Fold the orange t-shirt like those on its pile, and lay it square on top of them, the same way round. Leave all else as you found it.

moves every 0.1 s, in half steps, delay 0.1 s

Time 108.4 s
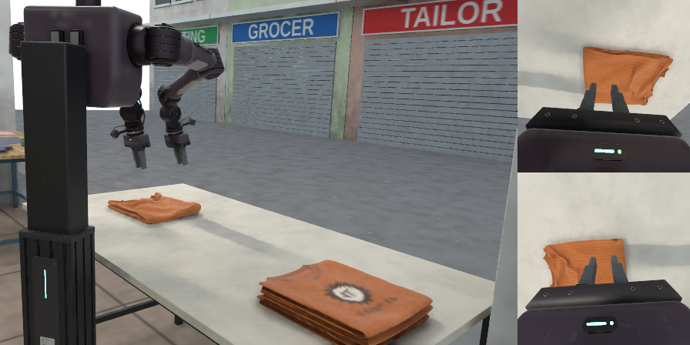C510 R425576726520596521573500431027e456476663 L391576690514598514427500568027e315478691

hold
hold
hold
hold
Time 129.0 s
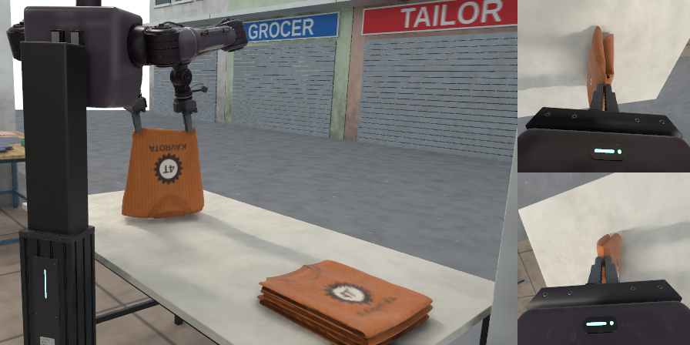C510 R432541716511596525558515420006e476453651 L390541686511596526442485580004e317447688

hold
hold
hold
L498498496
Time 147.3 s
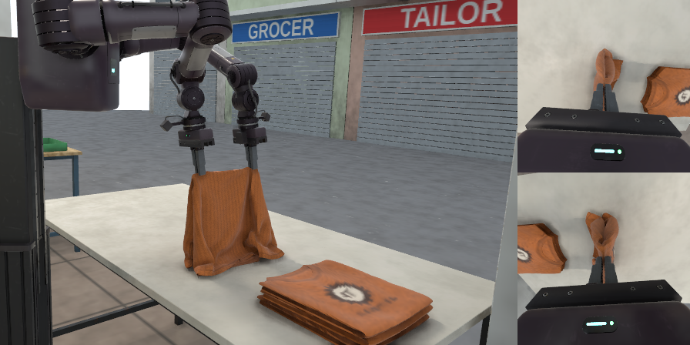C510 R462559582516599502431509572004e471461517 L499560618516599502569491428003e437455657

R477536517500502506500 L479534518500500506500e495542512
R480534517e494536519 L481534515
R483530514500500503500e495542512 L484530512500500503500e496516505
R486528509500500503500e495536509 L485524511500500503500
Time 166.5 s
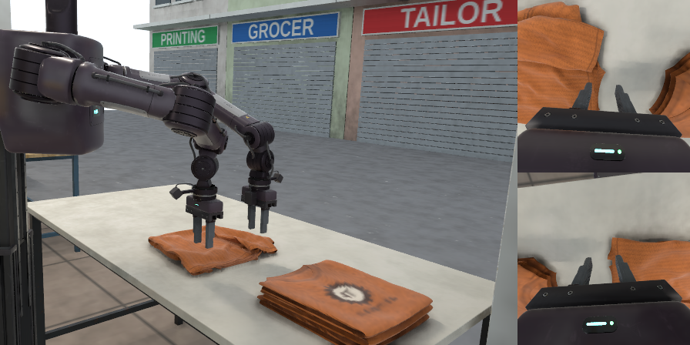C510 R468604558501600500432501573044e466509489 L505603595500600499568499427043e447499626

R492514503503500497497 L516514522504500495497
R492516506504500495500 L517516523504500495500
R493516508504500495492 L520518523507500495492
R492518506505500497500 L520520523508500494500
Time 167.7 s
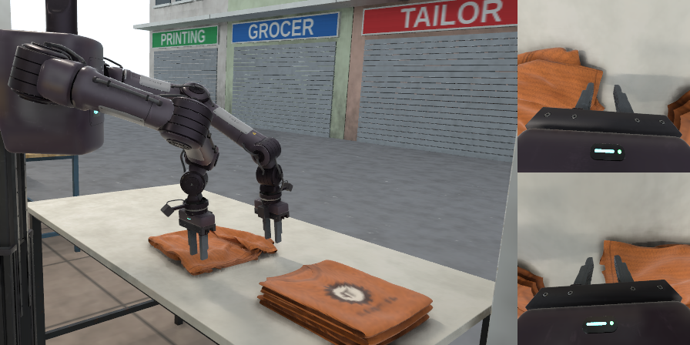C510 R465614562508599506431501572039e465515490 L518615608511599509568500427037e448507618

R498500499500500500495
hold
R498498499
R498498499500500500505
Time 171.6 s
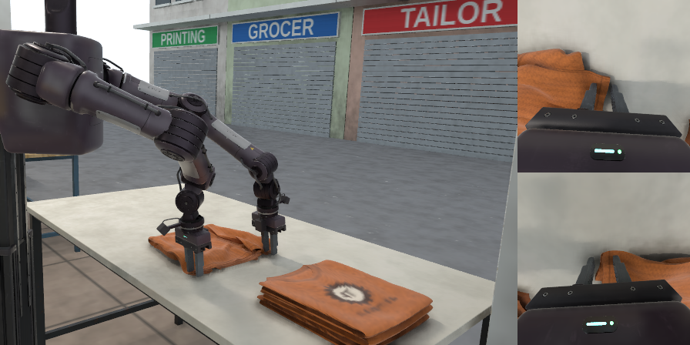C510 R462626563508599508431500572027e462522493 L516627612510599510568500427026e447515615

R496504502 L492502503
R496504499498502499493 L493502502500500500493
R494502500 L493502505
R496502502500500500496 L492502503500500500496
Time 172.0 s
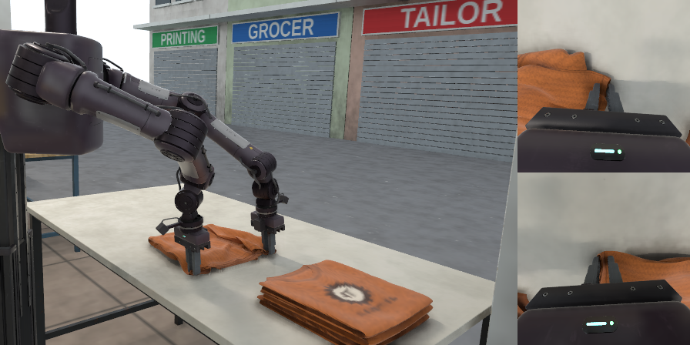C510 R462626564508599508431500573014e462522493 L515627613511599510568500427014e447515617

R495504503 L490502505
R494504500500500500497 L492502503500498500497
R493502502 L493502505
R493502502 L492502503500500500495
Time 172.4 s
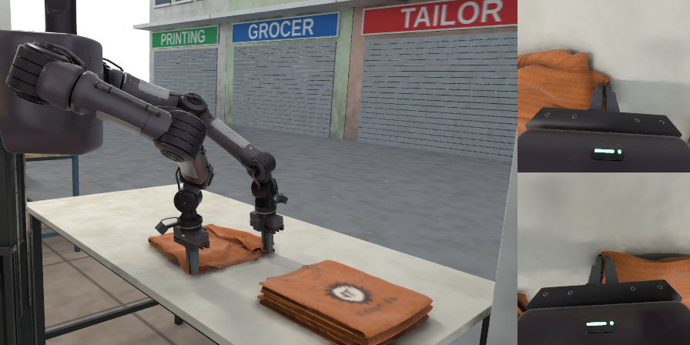C510 R461626564508599508432500573005e462522494 L515627613511599510569500427005e447515618

R495504503 L490502505
R495504503
hold
R496502499 L493504502
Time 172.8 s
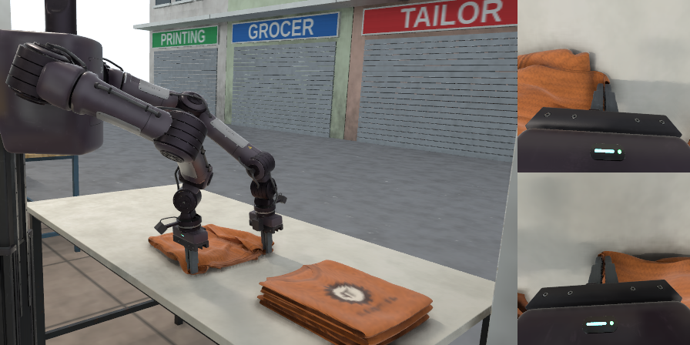C510 R460626565508599508432500573005e462523494 L514627614511599510569500427002e446514619

hold
hold
hold
R497496500 L493494505500500500500
R494486500 L491486508
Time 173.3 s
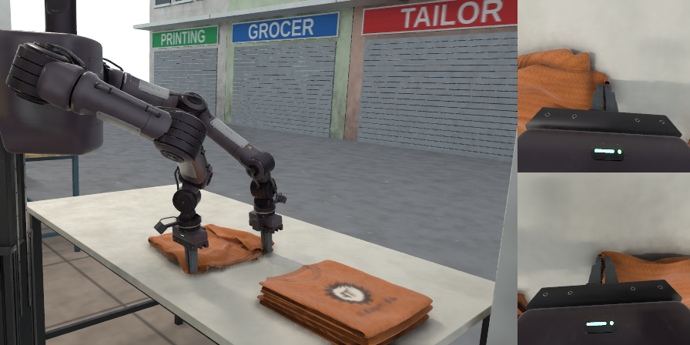C510 R460626565508599508432500573005e462523494 L514627614511599510568500427002e446514620

R492476503500500500495 L489478509
R489470504 L489470509
R489466504 L491466508
R490466502 L489464509
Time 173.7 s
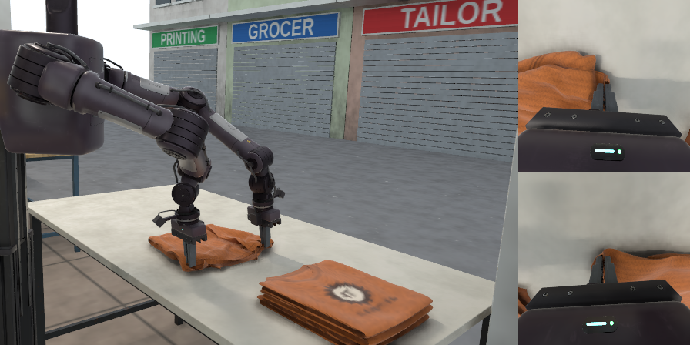C510 R459621566508599508431500573003e462521494 L512622617511599510568499427002e445510625

R489464504 L487462512
R488462505 L488462514
R488462505 L490460515
R486462507 L490460515
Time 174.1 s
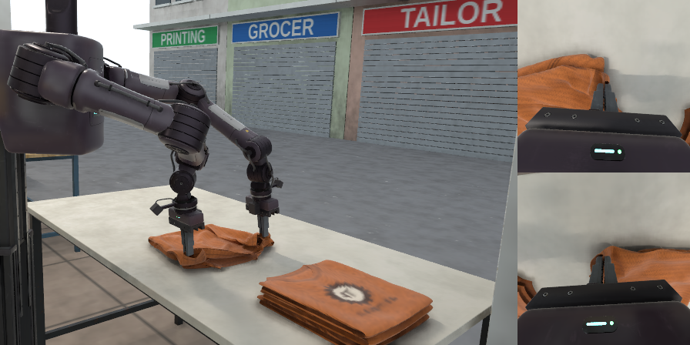C510 R457614567508599508431500573003e463518494 L511615619511599510569499427002e443505631

R485462508e504482514 L490460515
R484462510e504478517 L490462515
R482462511 L490462515
R485462511e504472517 L490462515
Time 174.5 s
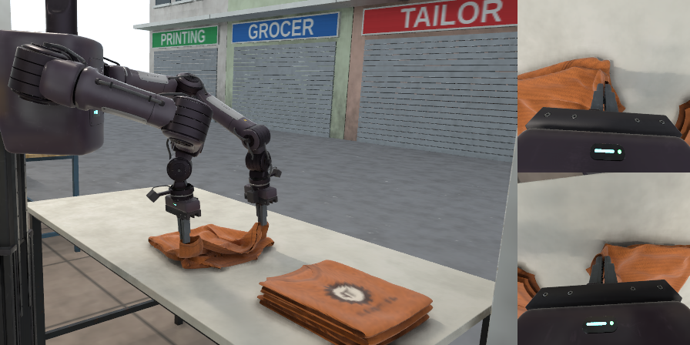C510 R454605570508599508431500573003e464515496 L509606623511599510569499427002e441499637

R486466509e504462522 L491466513
R488470508e503470518 L492468512
R488474505e501478514 L491472511
R489478504e501480511 L491476508
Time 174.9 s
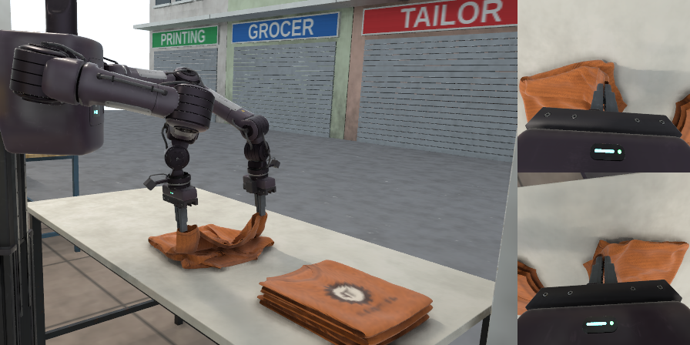C510 R451599572508599507432500573003e465508500 L508599626511599510568499427002e438495641

R493488502 L495486503
L497494500
hold
hold
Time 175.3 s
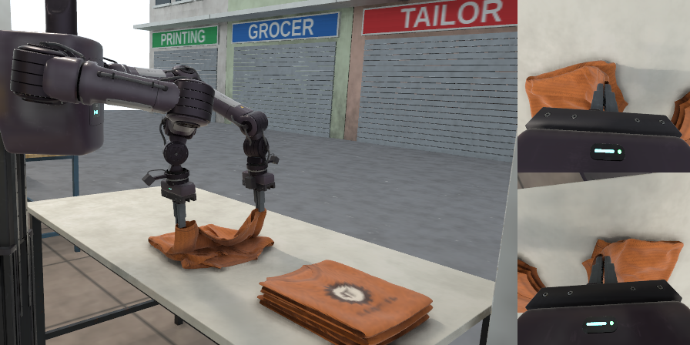C510 R450596573508599507431500573003e465505501 L507596628511599510568500427002e437493643

hold
hold
L498498496
hold
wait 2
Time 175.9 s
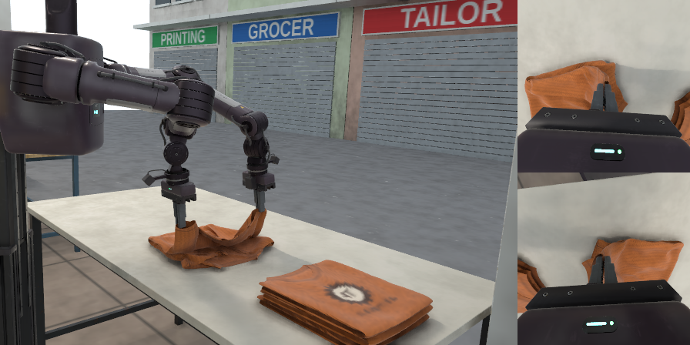C510 R450596573508599507432500573003e465505501 L507596628511599510568500427002e437493643

R497492500 L500492506
R495488503 L502488513501500498500
R492484506e498484514 L504484520
R492482509e498476517 L504482522501500498500
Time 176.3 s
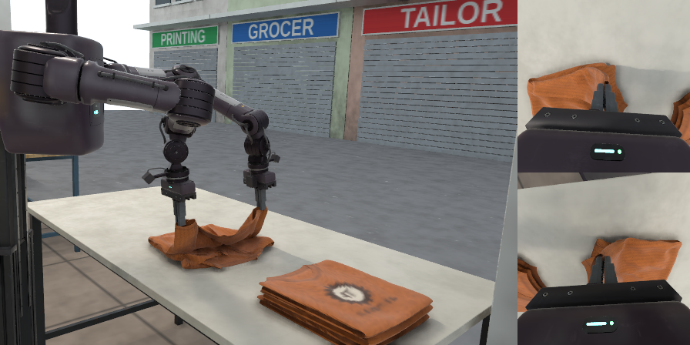C510 R450595574508599507432500573003e465505502 L508595630511599510568500427002e437492643

R492480509e498478514 L507480525503500497500
R491480508e497480516 L507480525
R492480509e498484511 L507478525
R492480509501500498500e497486513 L507478525504500498500
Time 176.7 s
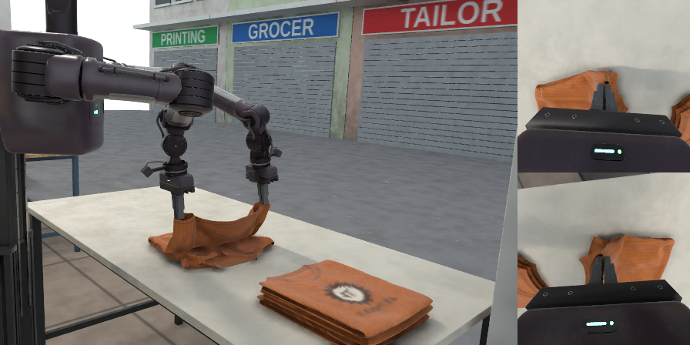C510 R448591576508599507431500573003e465500505 L510592635513599511568499427002e436491644

R492482509e498490509 L507480522
R492484509 L506484521501498498500
R493486508 L503484518501498498500
R493488505 L501486514501500498500
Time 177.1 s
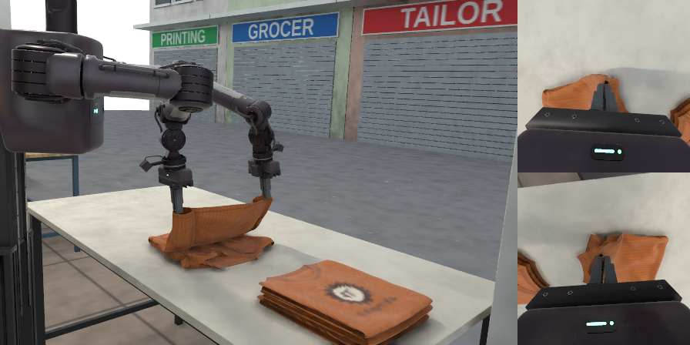C510 R447587579509599508431500573003e464497507 L512588641514598513569500428002e435489644

L500490506
L498496499501500498500
R497498497
hold
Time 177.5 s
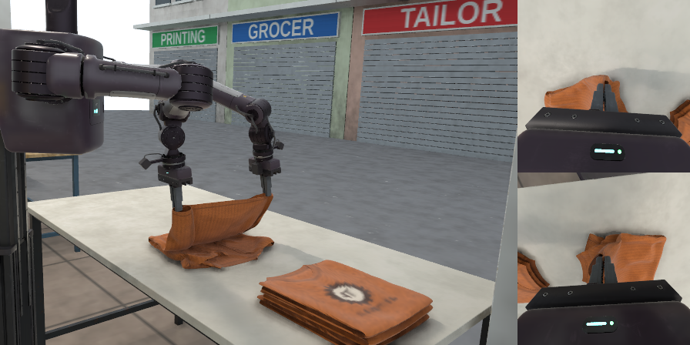C510 R446586580509599508431500573003e464497508 L512586643514598513569500427002e435488645

hold
hold
B499501500
B496506500
B491513500
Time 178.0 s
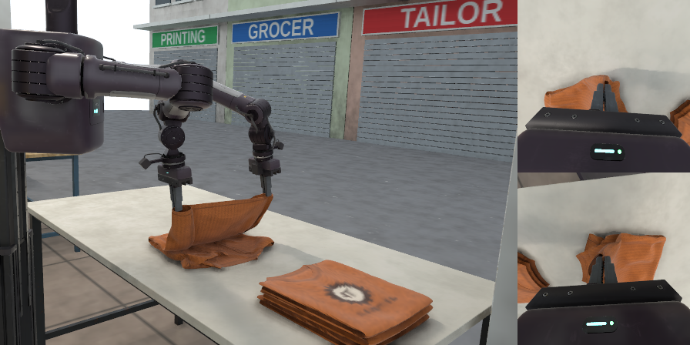C510 R446586580509599508431500573003e464497509 L512586643514598513569500427002e434488645

B486520500
B481527500
B477533500
B473539500
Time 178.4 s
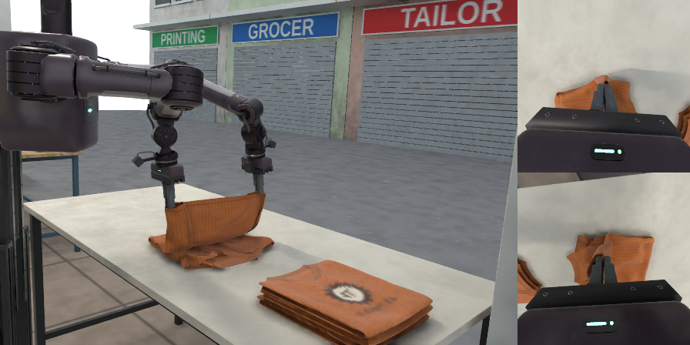C510 R438586589509599508431500573003e457497516 L504586651514598514569500427002e427488653

L497498500 B469544500
B467548500
B465552500
B462554500
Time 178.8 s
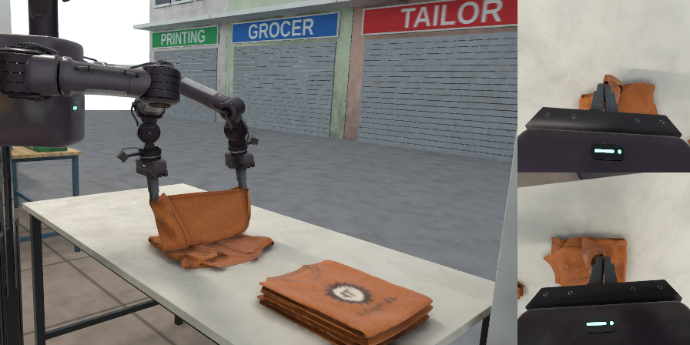C510 R421586607509599508431500573003e441497533 L488586670514598513569500427002e412488670

B461556500
B461556501
B461556501
B462555500
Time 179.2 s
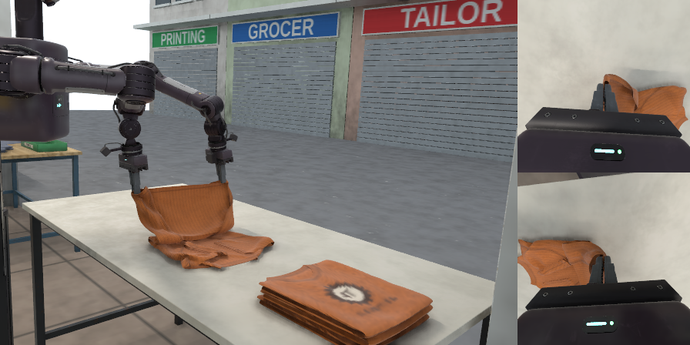C510 R403586627509599508431500573003e421497555 L469586690515598513569500427002e392488692

B464553500
B465550500
B468546500
B471541500
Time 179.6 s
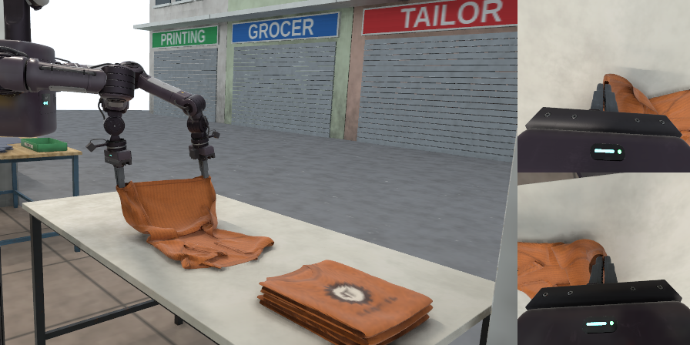C510 R382586650509599508431500573003e402497576 L448586713514598513569500427002e373488713

B475536500
B479530500
B483524500
B488517500
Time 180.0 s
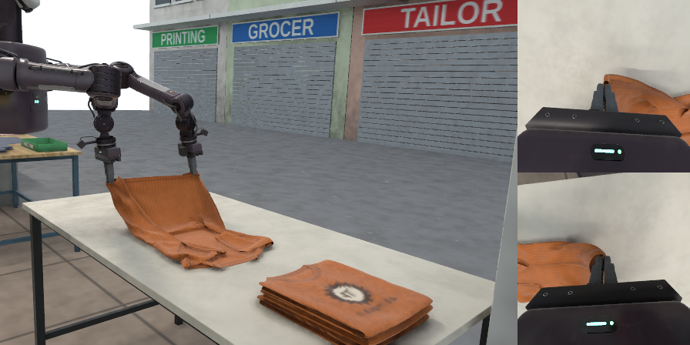C510 R369586664509599508431501573003e389497591 L435586727515598513569500427002e359488727

B493510500
hold
hold
B500500500
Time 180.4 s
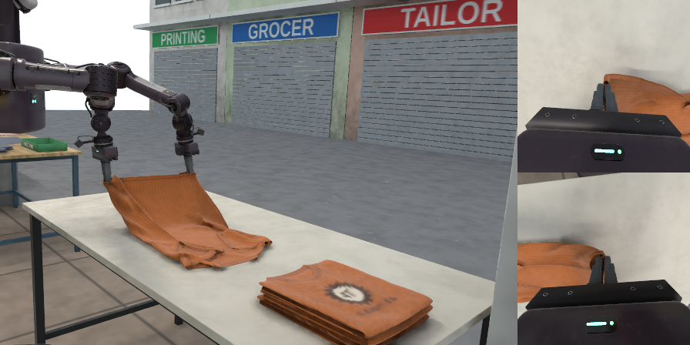C510 R366586667509599508431500573003e385497595 L432586730515598513569500427002e355488732

hold
R494498500 L494496500 B499501500
R498498496 L498498496 B498503500
R505498488 L505498488 B497505500
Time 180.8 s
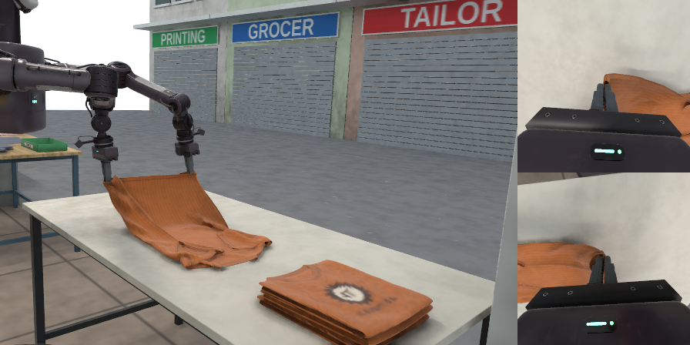C510 R367586667509599508431500573003e384497595 L433586730514598513569500427002e355488732

R510498482 L509498484 B496507500
R513498479 L513498479 B495509501
R514500478 L514498478 B494511501
R514500478 L514496478 B493512500
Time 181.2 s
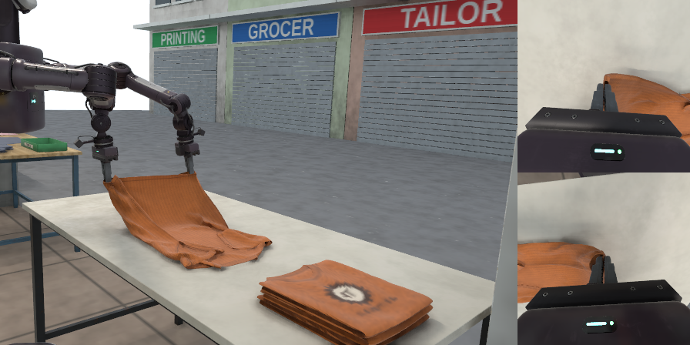C510 R367586666509599508431500573003e383497595 L433586729514598513569500427002e355489732

R515498476 L514496475 B492513500
R517498475 L514498475 B492513501
R515498476 L514498475 B493512501
R514498478 L514498478 B494510500
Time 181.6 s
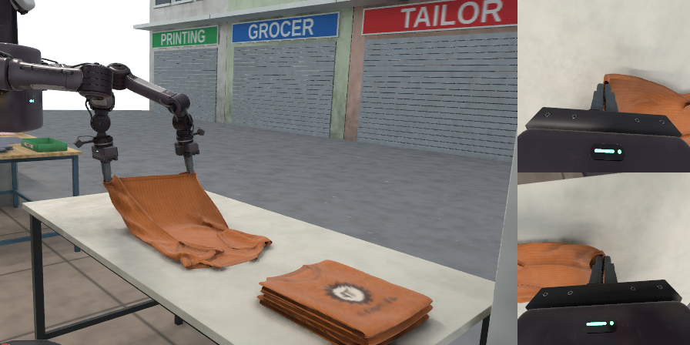C510 R366586667509599508431500573003e381496594 L432586730514598513569500428002e354490733

R514498478 L513498479 B494509500
R510500482 L509498481 B495508500
R505498488 L503496487 B497506500
R500498494 L501496493 B499503501
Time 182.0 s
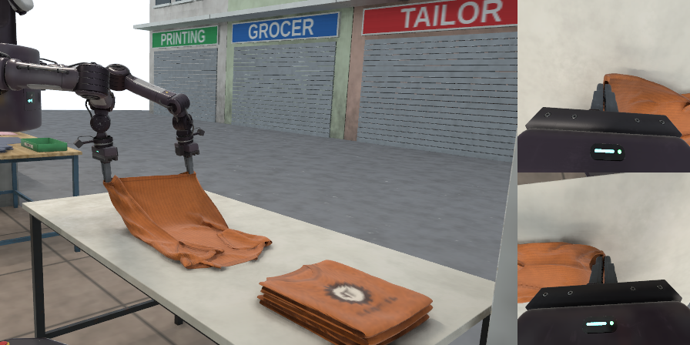C510 R366586667509599508431500573003e378496594 L432586730514598513569500428002e354491732

R501498496
hold
hold
hold
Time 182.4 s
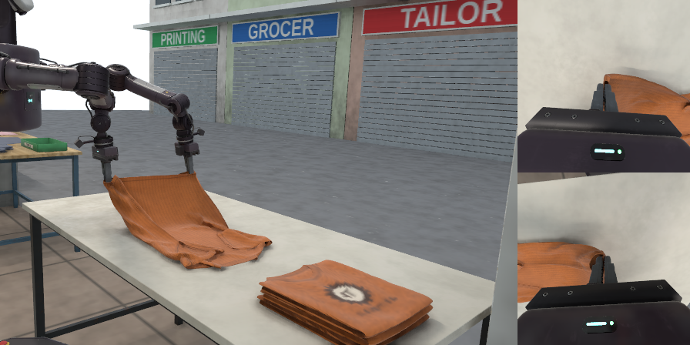C510 R367586667509599508431500572003e378496594 L432586730514598513569500428002e354491732

R496498499
hold
hold
hold
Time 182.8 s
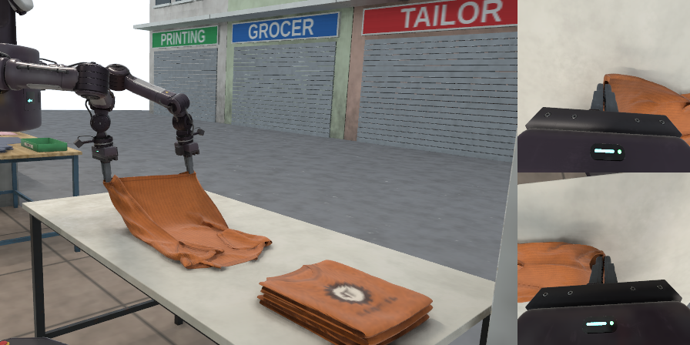C510 R366586667509599508431500572003e378496594 L432586730514598513569500428002e353491732

hold
R492510503 L490508502498500499500
R486520509502500501500 L485518508497500497500
R483526514 L483526514497500497500
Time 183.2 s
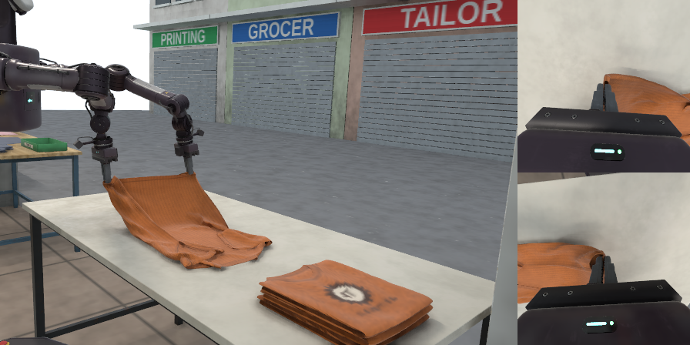C510 R366587668509599508431500572003e378497595 L431588731515598513569499428002e353491733

R484530515502500501500 L483530514497500495500
R483536514 L480534514497500495500
R481538513502500501500 L480536514495500496500
R480540514503500503500 L480538514494500495500
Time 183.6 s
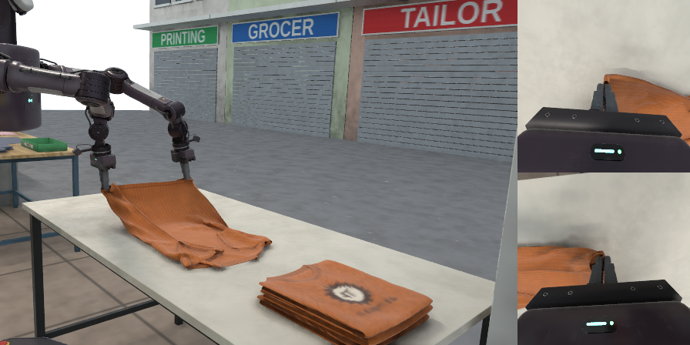C510 R363594671508599509431499572003e377502598 L428594734518598510569495428002e349494739

R480540517503500503500 L481540515495500493500
R480540517 L478544513495502493500
R480540517502500501500 L480542511494500495500
R483542514503500503500e490522518 L481540513494500495500
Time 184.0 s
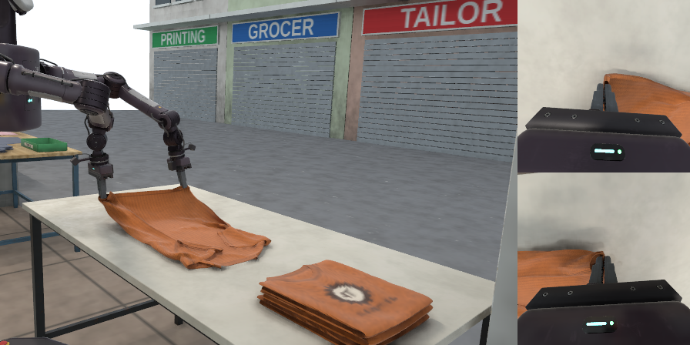C510 R358604676506599510431497572003e375508603 L424605738522597506568489428002e345499744

R484540512 L485538511
R485538511 L485536511498500496500
R485538511502500501500 L485536511497500495500
R486534509 L485534514495500496500
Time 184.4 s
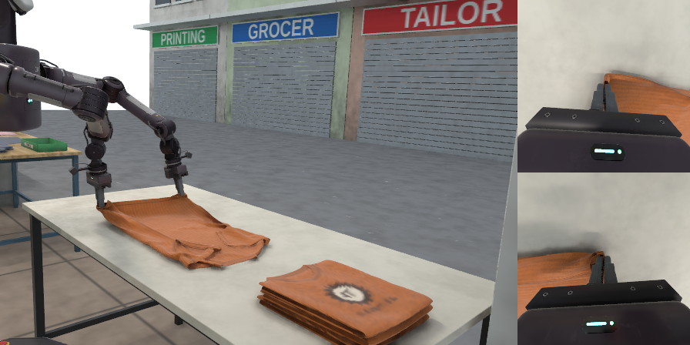C510 R355614679504599511431495572003e373513607 L421614741525597503568485428002e342503747

R488530508502500501500 L487530512497500497500
R488528508 L488528508497500497500
R490526505503500500500 L489524504498500496500
R492522503 L490520502498500496500
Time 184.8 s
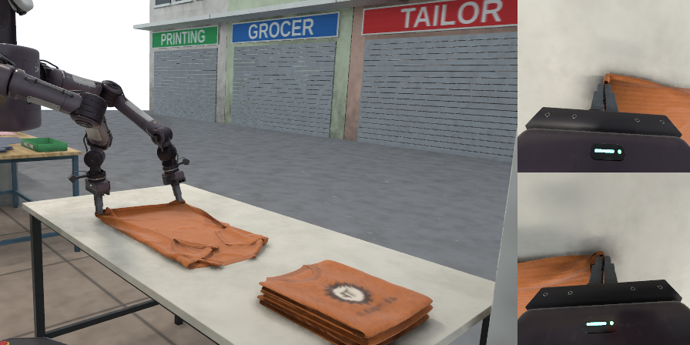C510 R353621681504599512431494572003e370518609 L419621744527596500567481429002e340508748

R495518503502500501500 L490516502
R496510502 L493508502498500499500
L497502500
hold
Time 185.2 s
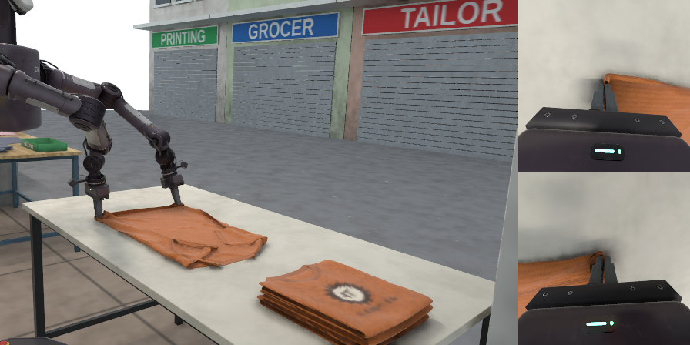C510 R352624682503599513431493572003e369521610 L418625744528596499567479429002e339510749

hold
R494498500502500501514 L494496500500500500515
R492498503502500501521 L492496503500500500522
R489498506 L489496506502500501500
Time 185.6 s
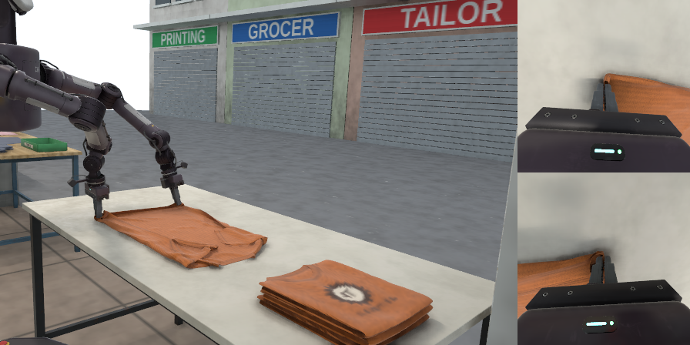C510 R352624683502599513431492572003e369521610 L417625745528596499567479429002e339510749

R489498509502500501519e495498512 L486496509505500504524
R488498511503500503500e496498510 L487496512506500505500
R487498512505500504500 L487496512508500507500
R483498514505500504500 L484496512508500507500
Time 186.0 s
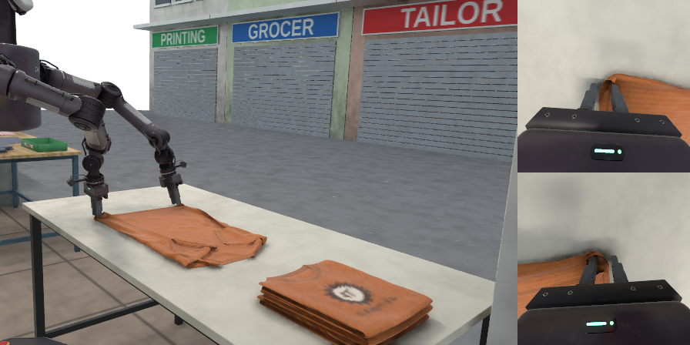C510 R350624685501599514431491572027e368521612 L415625747526597501568483428026e338509749

R481498515505500504500e493516499 L481496515508500507500
R481496515506500505500e492522493 L480496517509500508500
R484494512506500505500e495518490 L480494514511500509500
R486488509506500505500 L485486511511500509500
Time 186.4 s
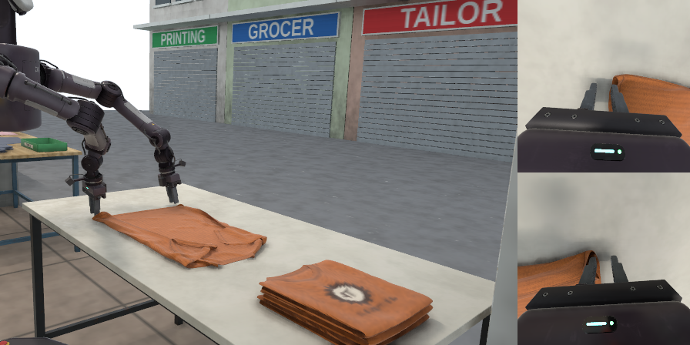C510 R346624689498598518432486572027e367524611 L412624751520598507568491427026e339508749

R488480508506500505505 L488478508509500508505
R492468503 L492466503e510476498
R497456500502500501506 L496456499500498503507e503474503
R502446494 L504446493e499478504
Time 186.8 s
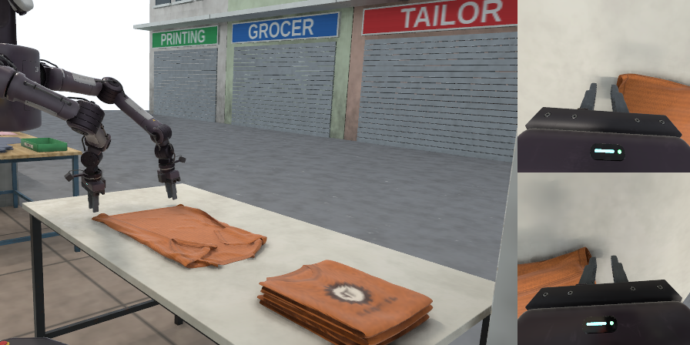C510 R344618691495597522432481571027e368524610 L410619753515598513568499427026e340504749

R509444487500500500509 L509444487502500501510e500476500
R516444482 L514440481e510476495
R517446480500500500503 L516442479e509474492
R516454479 L516452479
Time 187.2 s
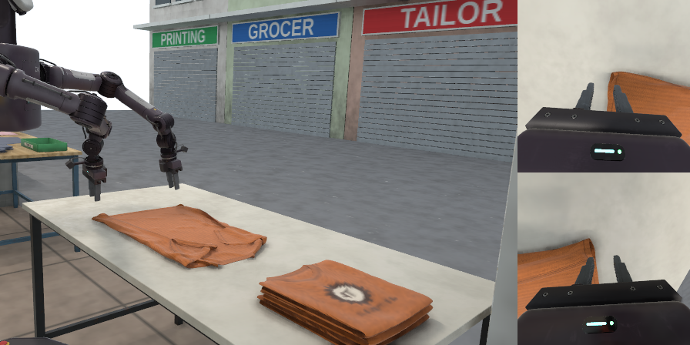C510 R346608689494597522432480571036e371518606 L412608751515598513569500427036e339498750

R511464481 L512462484
R506480487 L505478488
L500492494500500500505
hold
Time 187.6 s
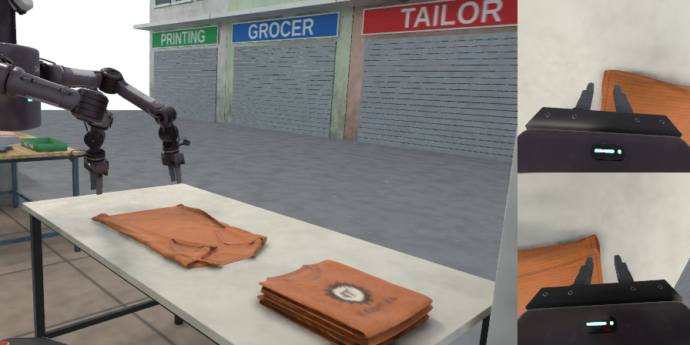C510 R349600685494597522433480571039e374514602 L415600748514598513569500427036e340494749

hold
R498498499 L498498499500500500497
hold
hold
